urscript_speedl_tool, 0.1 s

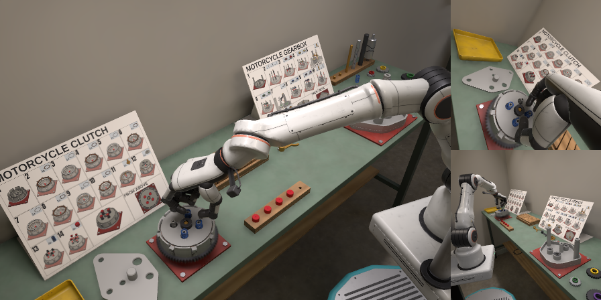R -93 768 685, -4 100 0, -98 -4 21, 15, tips 25 41 154, 24 93 157, 9 61 105, -14 57 94, -30 55 85. Base. Camera 1727, -1 63 78, 100 1 0

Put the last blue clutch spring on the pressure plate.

speedl(in_tool([-0.218, -0.084, -0.035, -0.02, -0.01, 0.34]), a=5)
rq_move(227)
set_thumb([0.000, 0.000, 0.000])
set_index([0.000, 0.000, 0.000])
set_middle([0.000, 0.000, 0.000])
set_ring([0.000, 0.000, 0.000])
set_little([0.000, 0.000, 0.000])
set_base([0.000, 0.000, 0.00])
